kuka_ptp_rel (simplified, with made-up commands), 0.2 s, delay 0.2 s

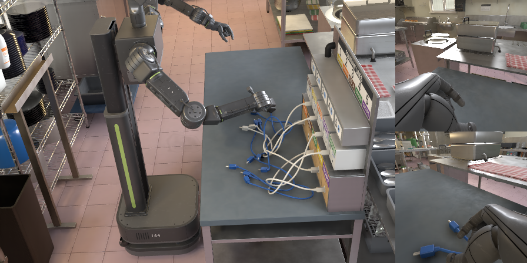R joints 44 32 -45 72 92 -59 -4, 570 -102 72, -34 56 -76, 86 50 -2, 15, tips 12 20 105, 12 59 106, 6 36 63, -8 34 56, -18 33 50. L joints 36 107 -53 135 37 -33 123, 446 355 228, 42 -50 -76, -77 -64 0, 17, tips 13 -19 104, 13 -60 105, 5 -37 62, -8 -34 56, -18 -33 50. Torso joints 723. Base. Camera 412 -1928 1178, -7 83 -55, 100 2 -9

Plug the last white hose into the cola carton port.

R: PTP_REL {A1 2.70, A2 -0.37, A3 -2.50, A4 -6.84, A5 5.15, A6 -6.55, A7 -9.17}
L: PTP_REL {A1 -0.03, A2 0.09, A3 0.20, A4 0.03, A5 0.31, A6 -0.02, A7 -0.17}
SET_torso({t1 -1.0})
